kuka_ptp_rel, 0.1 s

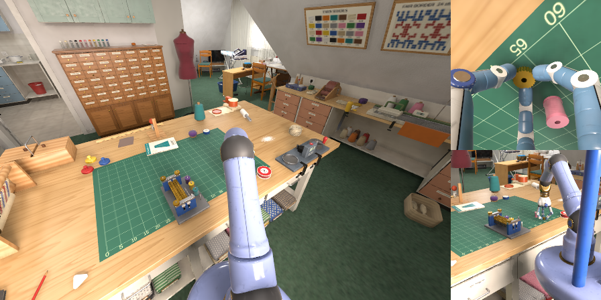R joints 23 47 -11 77 10 57 -58, 545 -280 14, 0 0 -100, 93 36 0, 22, tips 0 -21 143, 15 9 142, -15 9 143. Torso joints 530. Camera 15 105 690, 68 -42 -60, -52 -85 0

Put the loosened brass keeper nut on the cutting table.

GRIP(34.7)
SET_thumb({thumb_x 0.0, thumb_y -6.4, thumb_z 3.0})
SET_index({index_x 8.5, index_y 5.0, index_z 4.1})
SET_middle({middle_x -8.4, middle_y 4.9, middle_z 4.1})
